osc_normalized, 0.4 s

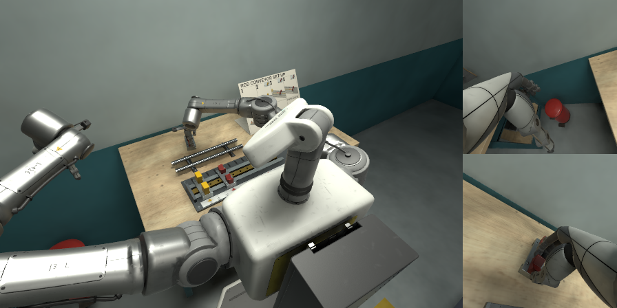R 799 41 50, 0 0 -100, 99 -16 0, 32, tips 14 26 135, 26 74 136, 7 74 136, -11 43 71. L 526 513 299, 0 0 -100, -82 -57 0, 104, tips 9 10 133, 25 -112 135, 7 -113 135, -11 -113 131. Base. Camera -172 264 815, 67 -33 -66, -44 -90 -1

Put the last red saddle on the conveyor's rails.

[-0.009, -0.002, 0.104, 0.000, 0.000, 0.000, 0.70, 0.012, 0.163, -0.069, -0.012, -0.088, -0.030, -0.007, -0.085, -0.036, 0.000, -0.001, -0.025, 0.000, 0.000, 0.000, 0.000, 0.000, 0.000, -1.00, 0.000, 0.000, 0.000, 0.000, 0.000, 0.000, 0.000, 0.000, 0.000, 0.000, 0.000, 0.000, 0.000, 0.000, 0.000]
